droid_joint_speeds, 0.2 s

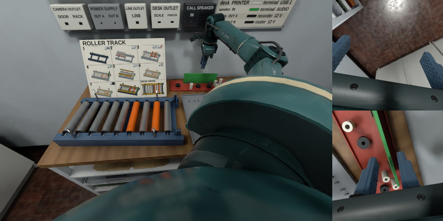R joints 49 84 -33 59 -104 92 -65, 368 -720 136, 12 -13 -98, 58 -79 18, 30. L joints -25 131 31 98 126 -84 26, 433 341 257, 0 0 -100, 0 100 0, 110. Torso joints 324. Base. Head -50 45. Camera 82 -62 454, 46 -53 -71, -76 -65 0

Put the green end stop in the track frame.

[-0.15, 0.13, -0.04, 0.04, 0.13, -0.33, -0.23, 0.72, 0.01, 0.00, 0.00, 0.01, 0.00, 0.00, 0.00, 0.00, 0.000, 0.000, 0.000, 0.00, 0.00, 0.00]
